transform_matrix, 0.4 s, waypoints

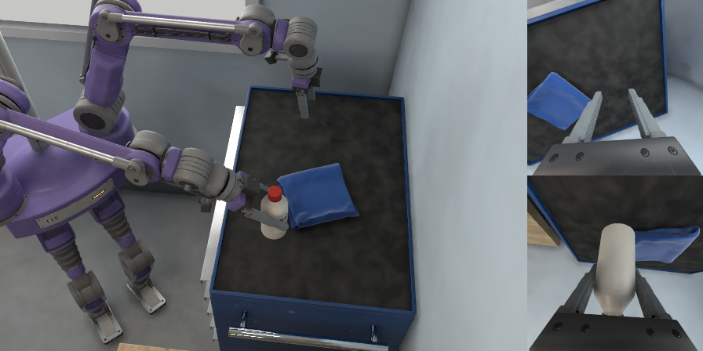R 578 321 120, 48 59 -65, -77 63 0, 59. L 379 569 151, -3 19 -98, -53 83 17, 50. Camera 1086 -127 1134, -48 38 -79, 62 78 0
right matrix: -0.413 -0.773 0.481 0.578 -0.499 0.634 0.591 0.321 -0.762 0.004 -0.647 0.120; gripper: 0.059
left matrix: -0.845 -0.534 -0.025 0.379 -0.528 0.828 0.189 0.569 -0.080 0.173 -0.982 0.151; gripper: 0.050

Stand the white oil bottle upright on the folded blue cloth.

right matrix: -0.411 -0.774 0.483 0.555 -0.497 0.634 0.593 0.445 -0.765 0.004 -0.645 0.120; gripper: 0.046
